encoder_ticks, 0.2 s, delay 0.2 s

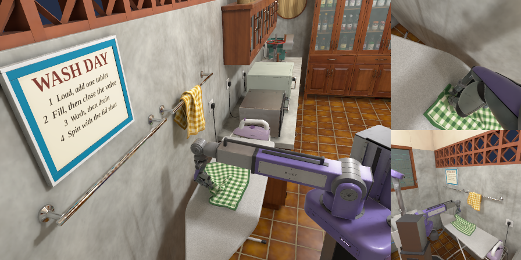R joints 49 93 141 0 -96 -3, 442 -426 1001, -44 45 -77, 54 -55 -64, 0, tips 17 36 120, 23 45 118, 5 41 120, -8 29 64, -17 31 57. Torso joints 694. Camera 845 493 1879, -32 -82 -48, -91 41 -9
2601,3107,141,2047,961,2013,0,17,36,120,23,45,118,5,41,120,-8,29,64,-17,31,57,694

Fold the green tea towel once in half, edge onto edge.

2606,3064,93,2047,990,2007,0,23,77,93,16,29,108,2,25,108,-9,29,63,-16,31,58,694
